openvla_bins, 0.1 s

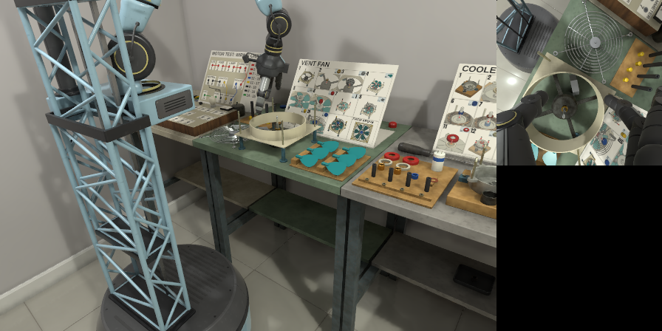R 59 -247 1264, -15 79 59, 26 -55 80, 98, tips 0 -67 176, 30 125 157, 0 55 178, -30 123 158. Camera 1322, -8 -89 -45

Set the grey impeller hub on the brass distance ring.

128 132 130 128 128 128 134 128 130 128 128 128 128 128 125 128 128 128 128
